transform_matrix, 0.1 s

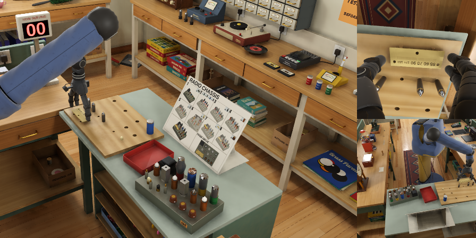R 674 -425 57, -1 1 -100, 75 66 0, 136, tips 0 -80 177, 15 78 178, -15 79 178. Base. Camera -1025 -982 1127, 85 3 -53, 8 -99 6
matrix: -0.660 0.751 -0.009 0.674 0.751 0.660 0.007 -0.425 0.011 -0.002 -1.000 0.057; gripper: 0.136; thumb: 0.000 -0.080 0.177; index: 0.015 0.078 0.178; middle: -0.015 0.079 0.178
base: 0.000 0.000 0.000

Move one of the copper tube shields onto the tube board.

matrix: -0.686 0.727 -0.011 0.652 0.727 0.686 0.006 -0.446 0.012 -0.004 -1.000 0.062; gripper: 0.115; thumb: 0.000 -0.069 0.177; index: 0.015 0.066 0.178; middle: -0.015 0.067 0.178
